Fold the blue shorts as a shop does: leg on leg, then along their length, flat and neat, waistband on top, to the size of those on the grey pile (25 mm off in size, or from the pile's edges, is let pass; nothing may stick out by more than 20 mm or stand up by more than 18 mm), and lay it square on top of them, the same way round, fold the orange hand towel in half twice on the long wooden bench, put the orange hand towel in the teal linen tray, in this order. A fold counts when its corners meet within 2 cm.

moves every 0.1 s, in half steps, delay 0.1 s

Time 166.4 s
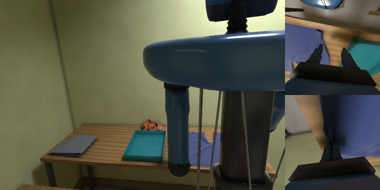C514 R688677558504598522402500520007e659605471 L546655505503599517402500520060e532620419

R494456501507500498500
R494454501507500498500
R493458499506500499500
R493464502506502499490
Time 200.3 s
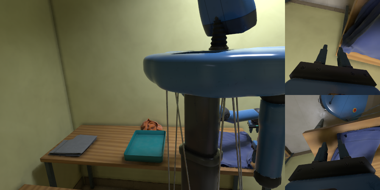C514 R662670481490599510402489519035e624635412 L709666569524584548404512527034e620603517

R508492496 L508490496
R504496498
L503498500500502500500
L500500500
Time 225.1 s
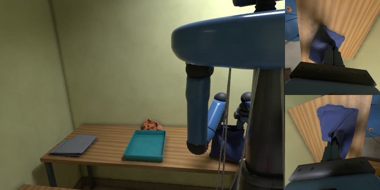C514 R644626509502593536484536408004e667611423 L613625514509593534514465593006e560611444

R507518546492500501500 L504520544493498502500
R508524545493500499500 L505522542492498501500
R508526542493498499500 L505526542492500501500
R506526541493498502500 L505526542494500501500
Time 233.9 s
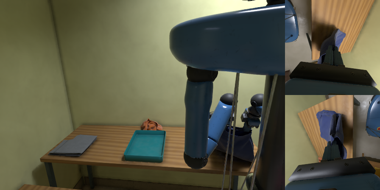C514 R638614476507586550481550416004e667610395 L607612482513586549516449585006e550610419

hold
hold
hold
hold
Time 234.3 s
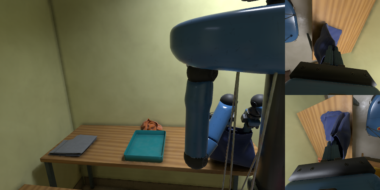C514 R638615478506587549481549415004e666610392 L608613484512587548516450585006e549610416

R497494485
hold
hold
hold
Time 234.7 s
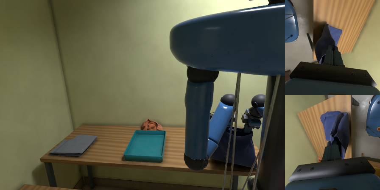C514 R637615476507587549481550415004e666610392 L607613482512586549516450585006e549610416

hold
B500500500
hold
hold
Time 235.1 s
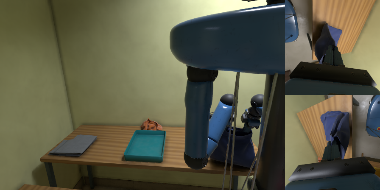C514 R638615478507587549481549415004e666610392 L608613484512587548516450585006e549610416

hold
hold
hold
hold
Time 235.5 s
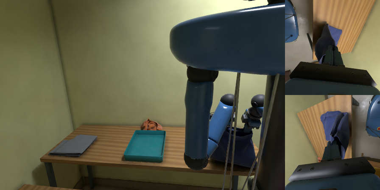C514 R638615477507587549481549415004e666610392 L607613483512587549516450585006e549610416

hold
hold
hold
hold
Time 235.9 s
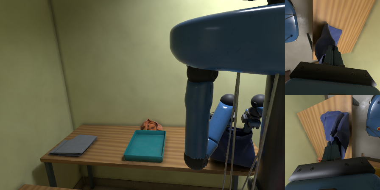C514 R638615477507587549481549415004e666610392 L607613483512587549516450585006e549610416

hold
B502500500
B508502500
B518505499
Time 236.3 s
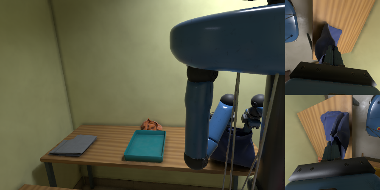C514 R638615478507587549481549415004e666610392 L607613483512586549516450585006e549610416

B526508498
B529509499
B526508499
B520505499
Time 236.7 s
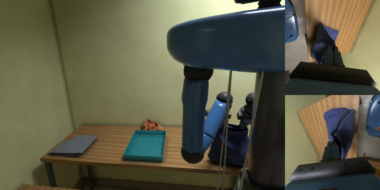C514 R637615490507587549481549415004e665610402 L607613495512587548516450585006e548610427

B510502499
hold
hold
hold
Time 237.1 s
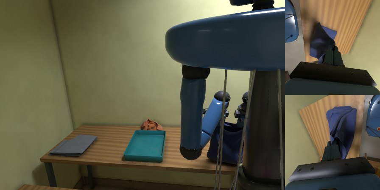C514 R637615493507587549481549415004e665610408 L607613499513587548516450585006e548610433

hold
hold
hold
hold
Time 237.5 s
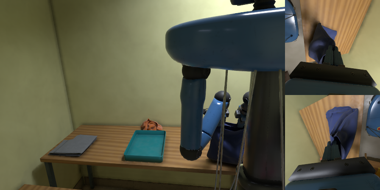C514 R637615493507587549481549415004e665610407 L607613499513587548516450585006e548610432

hold
hold
hold
hold
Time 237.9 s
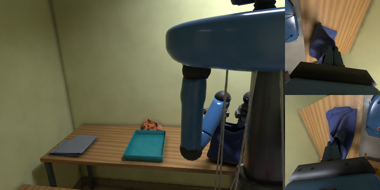C514 R637615493507587549481549415004e665610408 L607613499513586549516450585006e548610432

hold
hold
hold
hold
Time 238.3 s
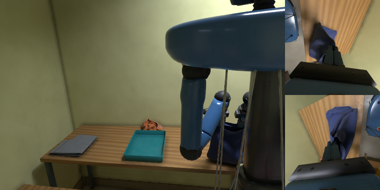C514 R637615493507587549481549415004e665610408 L607613499513587548516450585006e548610432

hold
hold
hold
hold
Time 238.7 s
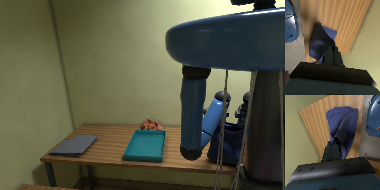C514 R637615493507587549481549415004e665610408 L607613499513587548516450585006e548610432

hold
hold
hold
R499502504 L499500504
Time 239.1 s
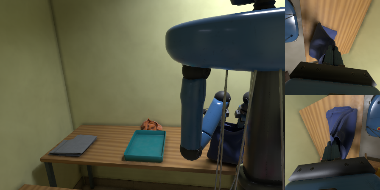C514 R637615493507587549481549415004e665610408 L607613499513587548516450585006e548610432

R499504512497500500500 L499502512497500500500
R498506522 L498506522
R498510529497498500500 L498510529496498502500
R499512537494498501500 L497514536494498501500
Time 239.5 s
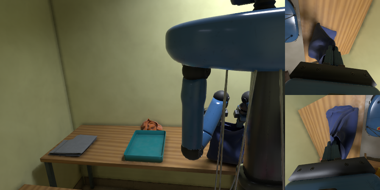C514 R637616496507588547481548414004e664610410 L607614502512587547516452586006e550610433

R498514542493498502500 L498514542493498499500
R498518544493498502500 L499516543492498501500
R499520543494498501500 L501518541493500502500
R499520540494500501500 L499520540493500502500
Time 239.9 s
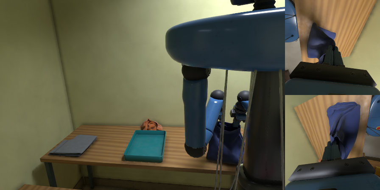C514 R636619504505590543482543412004e660611418 L606617510511590542515457589006e555611438

R499522537492500501500 L499522537492500501500
R500524536492498501500 L499522537492500501500
R500524536492498501500 L499524537492500501500
R503526535492500501500 L502528537492500501500
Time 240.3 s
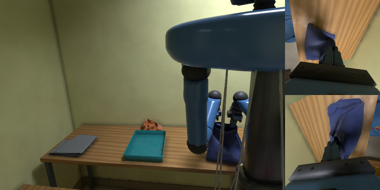C514 R636625514504593537482537409004e657610425 L606623520510593535516463592006e560610443

R504528534490500503500 L502528537493500502500
R504528534490500503500 L501528534493500502500
R502528532493500502500 L501528534492500501500
R505530532492500501500 L501530534492500501500
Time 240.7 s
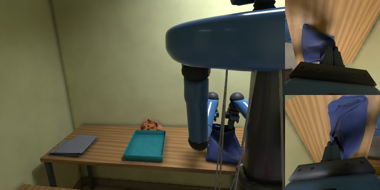C514 R637632522502595530482530406004e656609433 L607630528509595529516470594006e563610449

R505530532492500501500 L501532534492500501500
R504530531492500501500 L502532532492500501500
R504532531492500501500 L504530531493500502500
R502534530492500501500 L502532530493500502500
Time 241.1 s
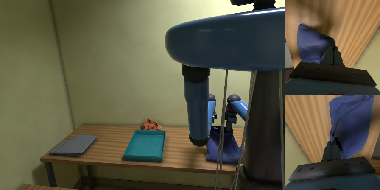C514 R638639529501597524482524405004e655607440 L607637536508597523517476596006e566608456

R503534528493500502500 L502534530492500501500
R503532528493500502500 L503536528492500501500
R503532528492500501500 L505534527493500502500
R502536527492500501500 L505534527493500502500
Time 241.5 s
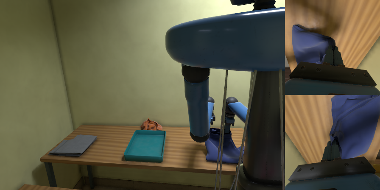C514 R639647536500598518481517403004e654605447 L608645542507598516517483597006e568606463

R502536527492498501500 L505536527492500501500
R503534525492498501500 L505536527492500501500
R505532527493500502500 L503536528493500502500
R503534525494500501500 L502534527493500502500
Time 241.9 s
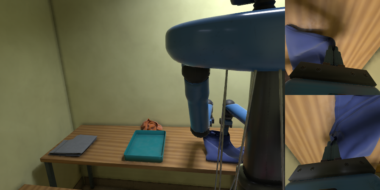C514 R639655542499599511482511402004e654601455 L609654548505599510517489598006e571603470

R501536524494500501500 L502534527494500501500
R503536525494500501500 L503536528494502501500
R504536524494500501500 L505538527494502501500
R504538524494500501500 L506538525494500501500
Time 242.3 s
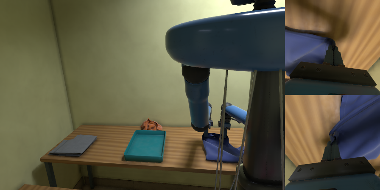C514 R640663547498600506482506402004e653596464 L610662554504600505518495598006e574599478

R506536525494500501500 L504538524494500501500
R504532524496500502500 L503534522
R502526520496500502500 L504530518497500500500
R503518512 L501520511497500500500
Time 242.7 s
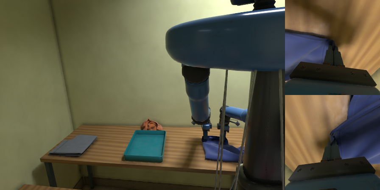C514 R641671553497600502482501402004e653588475 L611671559504600501518498598006e577593487

R502510507 L501510506
L499504502500500500500
hold
hold
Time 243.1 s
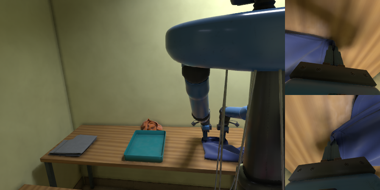C514 R641673554497600502482501402004e652583480 L611673561504600499518500598006e578590491

R500500500497500500500 L500500500
hold
hold
hold
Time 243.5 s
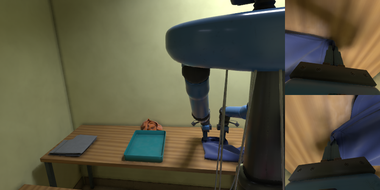C514 R641673554497600500482500402004e652582481 L611673561504600500518500598006e578589491

hold
R500500500500500500532 L500500500500500500530
R499500502 L500500503
R501500506500502500500 L501502506500502500500
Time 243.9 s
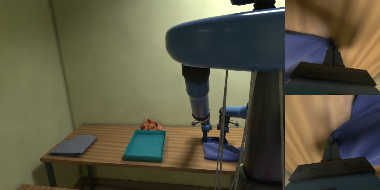C514 R641673554497600500482500402004e652582481 L611673561504600499518500598006e578589491

R502502507 L501502508
R502502504500502500500 L501502506
R500500503 L502500504
L500500500
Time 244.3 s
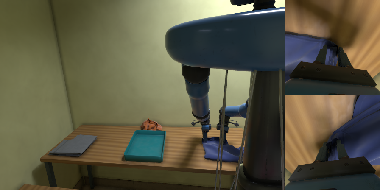C514 R641674555497600501481500402035e652579484 L611674562504600499519500598036e579587493

R500498500
hold
hold
R501500506504500498500 L502500504503502500500
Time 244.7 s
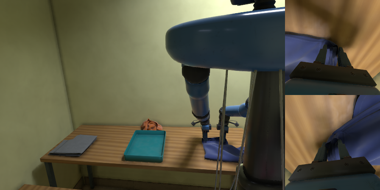C514 R641674555497600501480500402036e652578484 L611674562504600499519500598036e579587494

R503500512508500499500 L504500511507502501500
R504498521514502498500 L505498519514500498500
R508498529519502495500 L507496526519498495500
R510496536525500494500 L510496533525500494500
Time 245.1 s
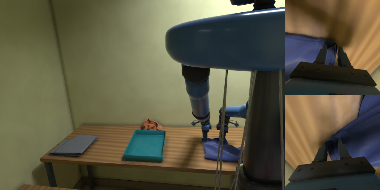C514 R642674559498600509480508402036e652581483 L612674566505600507519492598036e579588493

R509496537529500495500 L509494537529500495500
R510494536529502495500 L508494532529500495500
R509488530528502494500 L508488529528500494500
R508476522521500496500 L510478523521500496500
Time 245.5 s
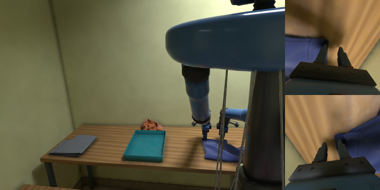C514 R644672567502596529480529406036e653586477 L614672573509596527519471594036e578592488

R508466516512500497500 L509466517512500497500
R506460512508500499500 L506460512508498499500
R504462508507500498500 L501462508506498499500
R502464507506500499500 L501464506504500498500
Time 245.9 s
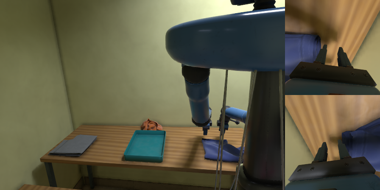C514 R646665571504592538480538410036e653591472 L615665576510593536517462591036e577595484

R499468504503500500500 L501466506504500498500
R500476503503500500500 L500478503503500500500
R500486500 L500488500
L500494500
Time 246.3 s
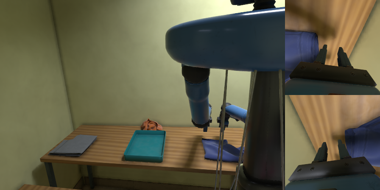C514 R646659572505591541481541411036e654593469 L615659577511592539517460590036e576596483

hold
R500500500
hold
R500498497500500500519 L498500499501500498519
R500498490 L498500493
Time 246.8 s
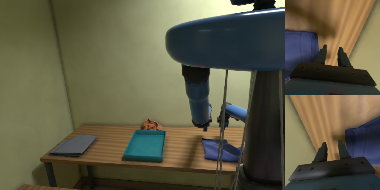C514 R646659571505591541481541411036e654593469 L615658578511592539517460590036e576596483

R502498481500502500500 L496498482500500500500
R503496464 L493496467499502502500
R503496444498502499500 L487494452
R504496430498502499500 L484494439500502500500
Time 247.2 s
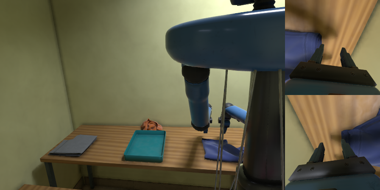C514 R647658565505591540480541411055e654596464 L614658572511592538518460590055e574599479

R504496424497504500500 L485494432500504500500
R502496420 L484496429497504500500
R502494420497502500500 L484496429
R505496420497504500500 L484496429497502500500
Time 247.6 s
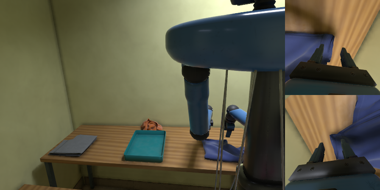C514 R647657548506592539478539411055e656604449 L610657557512592537520461590055e569605466

R506498421 L484496429497504500500
R506498418497502500500 L484494429497504500500
R506496418497502500500 L483494428
R505496420497504500500 L484496429497502500500
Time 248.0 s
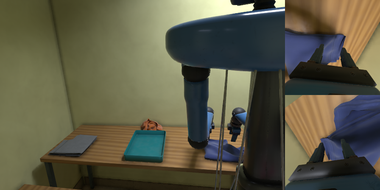C514 R648656531506593537476538411055e658609432 L607656542513593536522462590055e563609452

R505496420 L484496429497504500500
R505496420497502500500 L484494429
R505494420497504500500 L484492429499502502500
R503494418497504500500 L484494429497504500500
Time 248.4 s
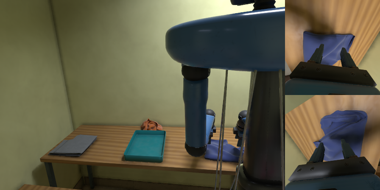C514 R649655513507593536474536411055e661611416 L603654526513593534524463590055e556611439

R502494420497502500500 L483496431497504500500
R503496428497502500500 L484496436
R504498440 L486496446497502500500
R502498458500502500500 L491498463
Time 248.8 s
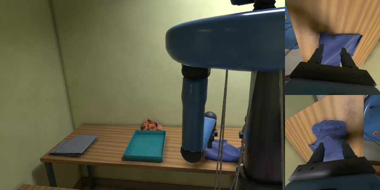C514 R650654496508594534472535411055e664609400 L600653511513593533526465590055e548610427

R501498476500502500500 L494500478
R500500490 L497502490
hold
hold
